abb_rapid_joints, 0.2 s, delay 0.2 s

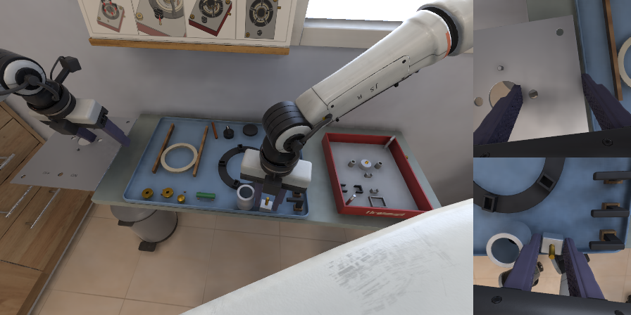R joints -67 142 45 128 -94 55 -60, 335 -176 36, 0 0 -100, -58 -81 0, 33. L joints 90 31 -98 73 -93 65 -163, 632 169 90, 28 -13 -95, -44 -90 0, 81. Torso joints 335. Base. Head -20 52. Camera 141 -26 517, 58 -21 -79, -34 -94 0
T_ROB_R: MoveAbsJ [-66.7,142.5,45.0,128.2,-93.7,55.2,-59.8], vmax, fine, tool0;
T_ROB_R: g_MoveTo 33.1;
T_ROB_L: MoveAbsJ [90.0,31.5,-98.2,73.3,-92.9,64.9,-162.6], vmax, fine, tool0;
T_ROB_L: g_MoveTo 81.5;
Set_torso [334.8];
Set_base [0.0,0.0,0.0];
Set_head [-20.0,51.9];

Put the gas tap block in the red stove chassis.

T_ROB_R: MoveAbsJ [-67.2,143.1,44.3,127.8,-94.5,54.3,-59.3], vmax, fine, tool0;
T_ROB_R: g_MoveTo 43.1;
T_ROB_L: MoveAbsJ [90.2,31.3,-98.4,73.3,-93.3,65.2,-162.3], vmax, fine, tool0;
T_ROB_L: g_MoveTo 71.4;
Set_base [-0.1,0.0,0.0];
Set_head [-20.0,51.8];
